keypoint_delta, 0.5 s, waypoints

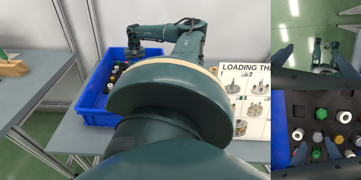R -5 390 645, 1 100 1, -97 1 -26, 46. L -376 67 -194, 0 100 0, 31 0 95, 110. Base. Head -72 42. Camera 474, 0 67 74, 100 0 0

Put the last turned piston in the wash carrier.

R496536498497500503497500501 L500500500 B500500500 E501500
